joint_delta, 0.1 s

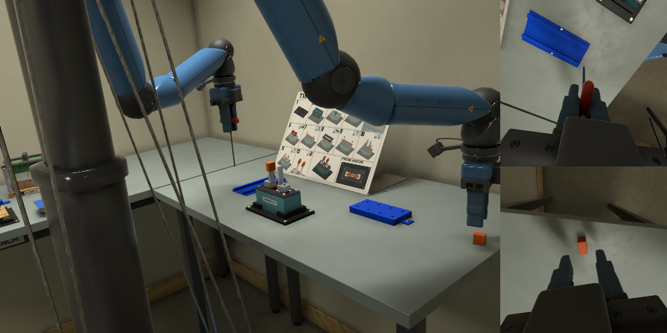R joints 32 18 63 0 -81 52, 466 -454 861, 0 1 -100, -99 -11 0, 34. L joints 3 4 108 0 -113 -85, 452 232 1013, 0 0 -100, -99 -13 0, 16. Torso joints 843. Base. Camera -410 -699 1238, 68 68 -27, 68 -72 -10

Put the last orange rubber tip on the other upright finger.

R504508478496517507500 L500500500500500500493 B500500500
